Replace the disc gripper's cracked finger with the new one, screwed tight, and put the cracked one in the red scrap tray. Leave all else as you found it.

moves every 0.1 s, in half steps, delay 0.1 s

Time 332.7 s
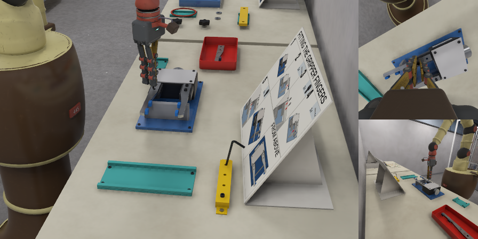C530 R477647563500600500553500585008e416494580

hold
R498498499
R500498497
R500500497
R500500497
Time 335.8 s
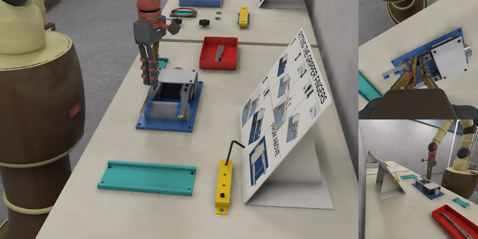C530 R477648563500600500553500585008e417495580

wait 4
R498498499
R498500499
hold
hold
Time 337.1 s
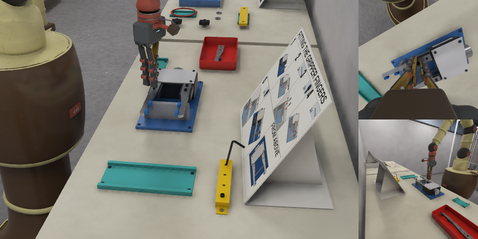C530 R477648563500600500553500585008e417495580

hold
hold
R497498500
R497500500
hold
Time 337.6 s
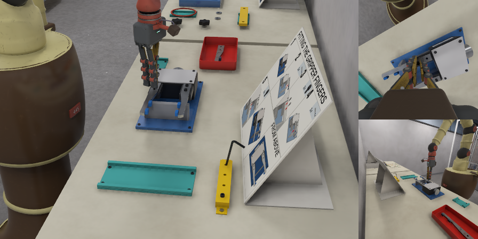C530 R477649563500600500553500585008e417495580

R498500499
hold
R497500497
R497500497
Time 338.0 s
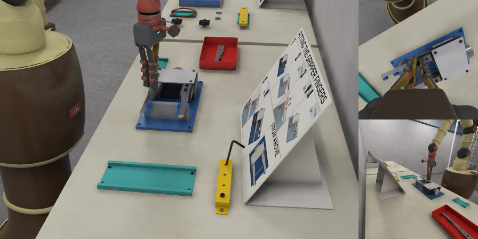C530 R477649563500600500553500585008e418495579

hold
R498496499
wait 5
R497498497
hold
R496498499
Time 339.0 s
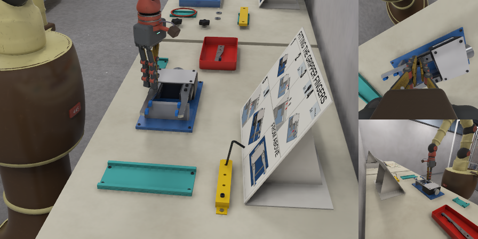C530 R477650563500600500553500585008e418495579

hold
hold
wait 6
R496500499500510500500
R497500500500522500500
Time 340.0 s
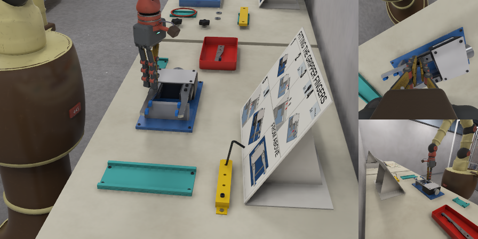C530 R477650563501600500553500585008e418495579

R497500500500534500500
R499500502500544500500
R499500502500556500500
R500500500502564501500
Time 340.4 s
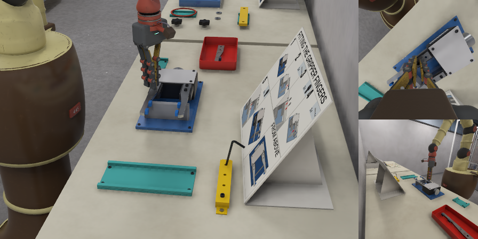C530 R478650563501600499574500567008e418495580

R500500500502568501500
R500500500500568500500
R500500500500568500500
R500500500501570498500
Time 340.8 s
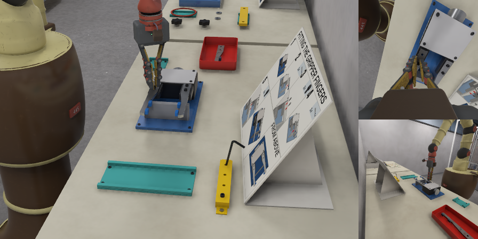C530 R478650564500600499597500524008e418496580

R500498500501570498500
R501498498500570500500
R501498498502568501500
R500498497501568498500
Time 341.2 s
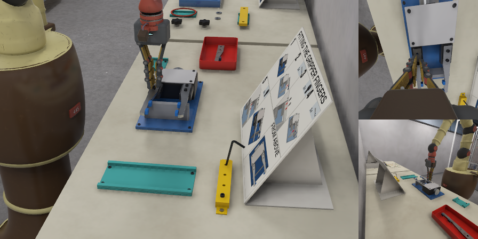C530 R479650564500600499596500473008e419496580

R500498497501568498500
R500498497500568500500
R500500497500568500500
R500500497500566500500
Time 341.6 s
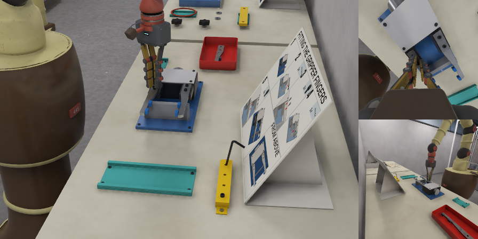C530 R479650563500600500571500429008e419496579

R500500497501566498500
R499500494501568498500
R498500496500568500500
R498500496500568500500
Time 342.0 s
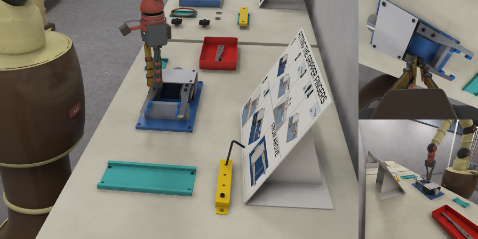C530 R480650563500600500528500404008e420496579

R497500495501568498500
R497500495501568498500
R498500496500568500500
R498500496500566500500
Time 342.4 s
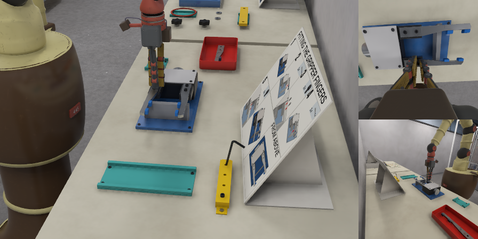C530 R480650562500600500483500401008e420496579

R497500495500566500500
R497500495500568500500
R497500495500568500500
R495500496500568497500
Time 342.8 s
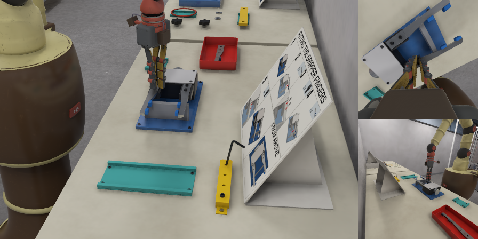C530 R479650561500600501433500426008e420496578

R495498496500568497500
R495498496500566500500
R494498498500566500500
R494498498500568500500
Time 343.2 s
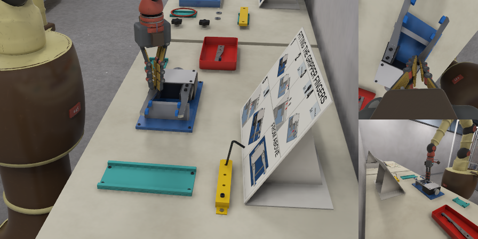C530 R479650561500600501406501467008e420496578

R494498498500568500500
R494498498500568500500
R494498498500568500500
R496498499500566500500
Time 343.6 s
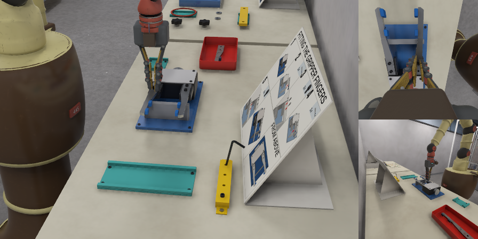C530 R478650561501600501402500518008e419496578

R494498501500566500500
R494498501498568499500
R494498501498568499500
R494498501500568500500
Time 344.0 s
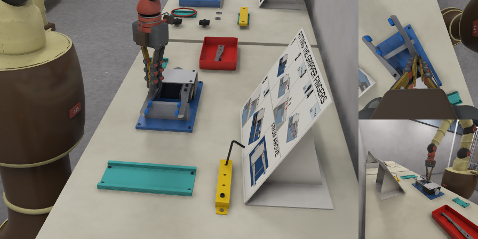C530 R478650561501600500422501563008e419496578

R494498501502568501500
R496498502500566500500
R496498502500558500500
R496498502500550500500
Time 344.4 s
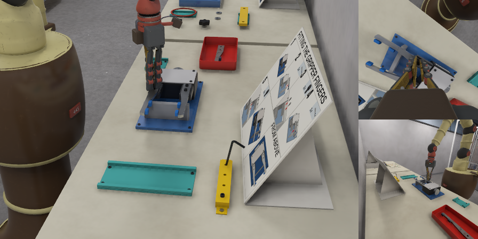C530 R477650562501600499462501592008e418496579

R496498502500538500500
R496500502500526500500
R497500500500514500500
hold
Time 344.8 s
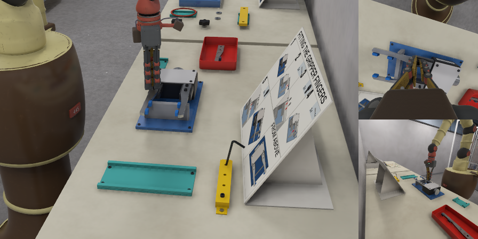C530 R477650562501600499486501599008e418495579

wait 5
R496498499
hold
R496496499
R496494499
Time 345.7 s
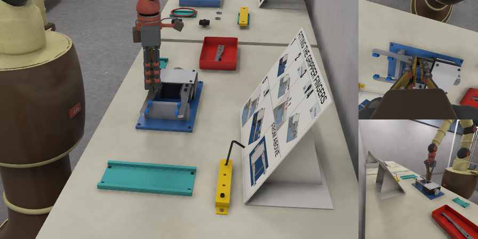C530 R477650562501600499487501599008e418495579

hold
R496492499
hold
hold
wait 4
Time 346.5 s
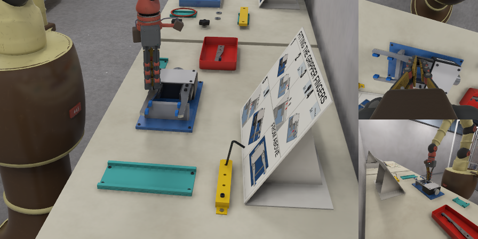C530 R477650562501600499487501599008e418495579

hold
hold
hold
R498496499
hold
hold
hold
R498498499
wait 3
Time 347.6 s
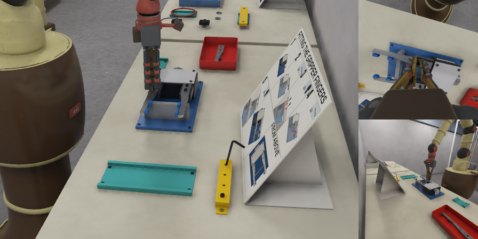C530 R477650562501600499487501599008e418495579

R498498499500500500506
hold
hold
hold
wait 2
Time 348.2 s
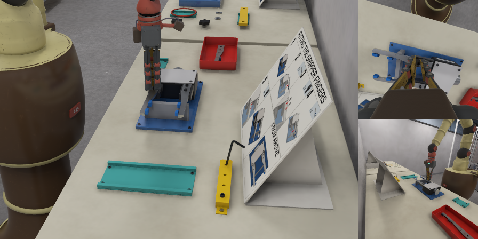C530 R477650562500600499487501599014e418496579

hold
hold
R498496499500496500500
R497494497501484498500
R497492497501470498500
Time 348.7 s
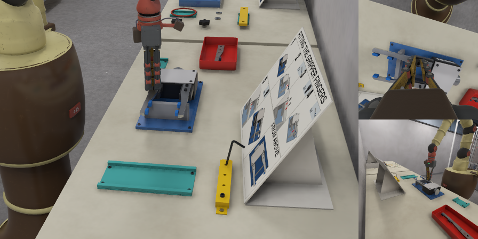C530 R477650562500600499484501599014e418496579

R497494497500452500500
R498496496500434500500
R501496496500418500500
R502496494500406500500
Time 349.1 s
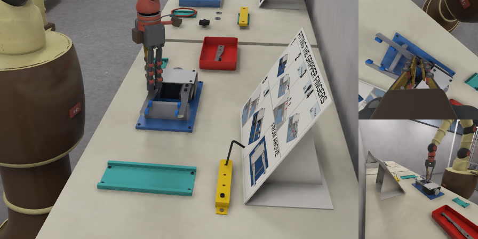C530 R477649562501600500453500588014e418495579

R502498494500402500500
R501498496500400500500
R501496496500400500500
R501496498498400499500
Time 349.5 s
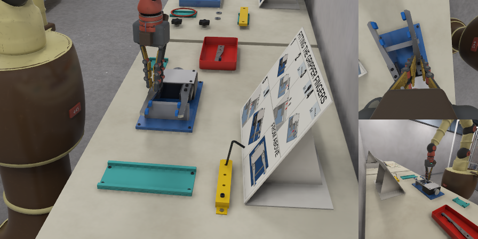C530 R478649561501600500404500527014e419496578

R503498500498402499500
R502498501500402500500
R502498501500400500500
R502498501500400500500
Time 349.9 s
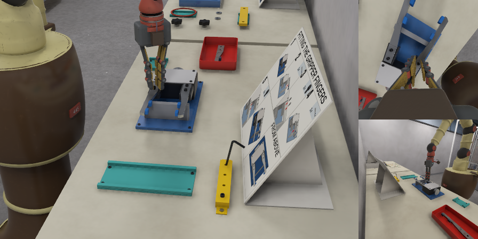C530 R479649561501600500411501455014e419496578

R500498503500402500500
R502498504500402500500
R500498503500400500500
R499496504500400500500
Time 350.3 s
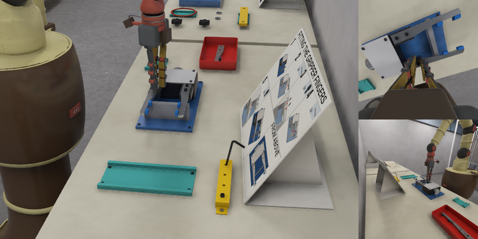C530 R480650562500600501464501407014e420496579

R496496505500400500500
R496496505498400499500
R496496505498402499500
R495496503500402500500
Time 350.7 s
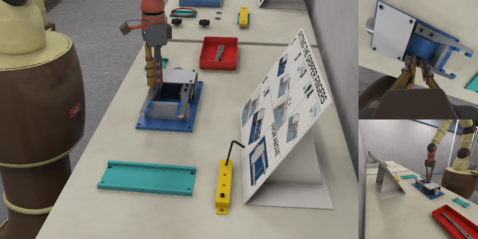C530 R480649563500600500537500407014e420496579

R493498502500400500500
R493498502500400500500
R493498502500402500500
R494498501500402500500
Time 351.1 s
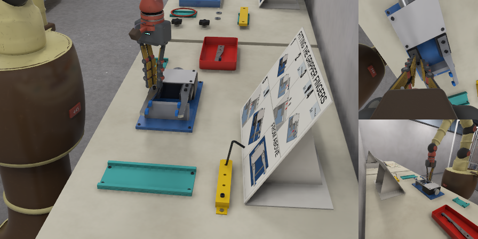C530 R479649564500600500590500457014e419496580

R493498499500400500500
R491496498500400500500
R493496496498402499500
R494498498498404499500
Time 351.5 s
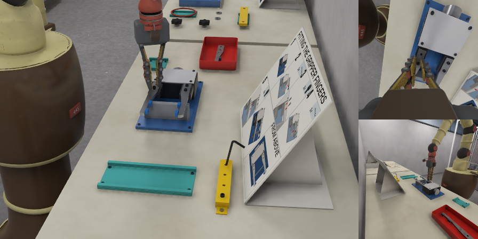C530 R478649564500600500596500529014e419495580

R494498498500414500500
R495498496500428500500
R497498495500446500500
R497498497500462500500
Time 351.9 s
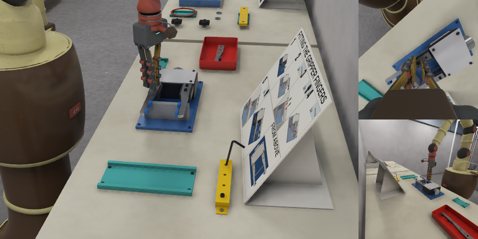C530 R478650563500600499563500578014e418495580

R498496499500480500500
hold
hold
R496498499
hold
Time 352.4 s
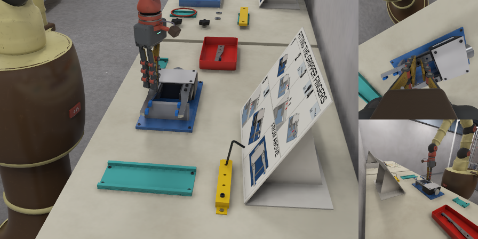C530 R478650563500600499552500585014e418495579

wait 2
R497498500
R496500499500500500493
hold
R496498499
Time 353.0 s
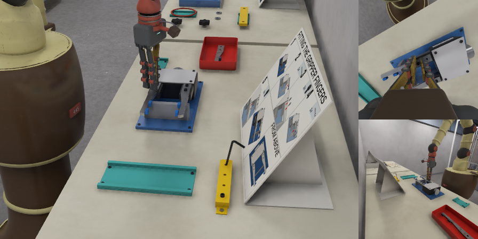C530 R477650563500600499552501585014e418496579

hold
hold
hold
hold
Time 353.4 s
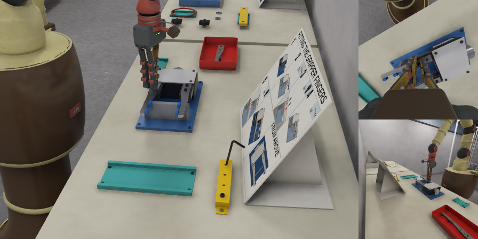C530 R477650563500600499552501585009e418496579

hold
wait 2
R498496499500502500500
R497496500500512500500
R497496500501522498500
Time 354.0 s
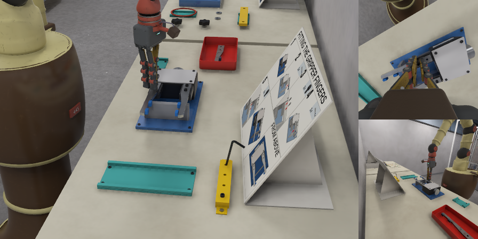C530 R477650563500600499554501584008e418496579

R497496500501536498500
R497496500500548500500
R499498502500560500500
R499498502500570500500
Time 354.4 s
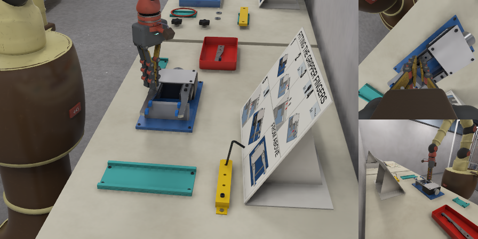C530 R477650563500600499576500565008e418495579

R500498500500574500500
R500496500502574501500
R498498499502574501500
R498498499500574500500
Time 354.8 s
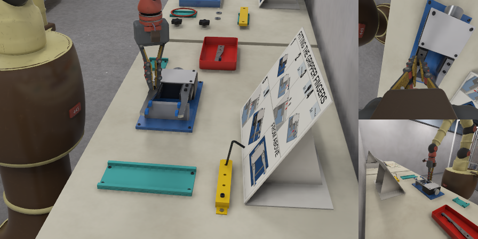C530 R478650564500600499598500522008e419496580

R498498499500574500500
R498498499500574500500
R497498497500576500500
R497498497500576500500
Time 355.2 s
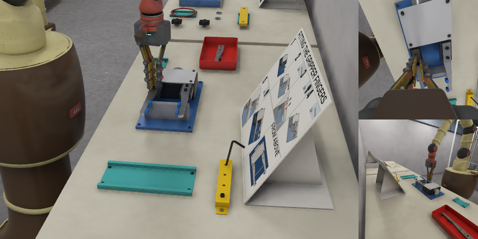C530 R479650564500600499592500461008e419496580

R498498496502574501500
R497498495502574501500
R497498495500574500500
R497498495500574500500
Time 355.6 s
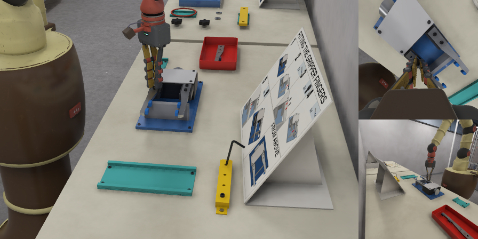C530 R480650563500600500557500418008e420496579

R497498495500574500500
R494498495500574500500
R494498495500574500500
R494498495502574501500
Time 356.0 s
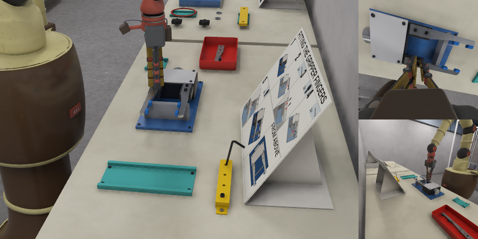C530 R480650562501600500506500400008e420496579

R494498495502574501500
R493498496500576500500
R493498496500574500500
R493498496500574500500
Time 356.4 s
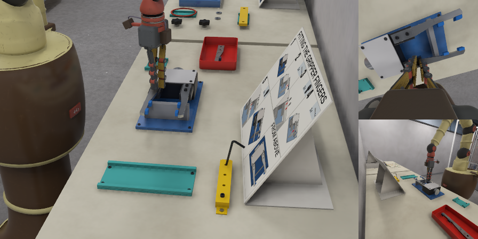C530 R480650562501600500451501413008e420496579

R493498496502574501500
R491498498502574501500
R491498498502574501500
R490498500500574500500
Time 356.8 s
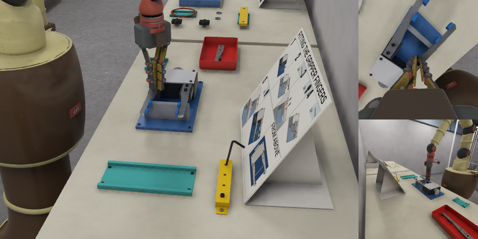C530 R479650561501600501413501451008e420496578

R490498500500574500500
R492498501502574501500
R492498501502574501500
R492498501502574501500
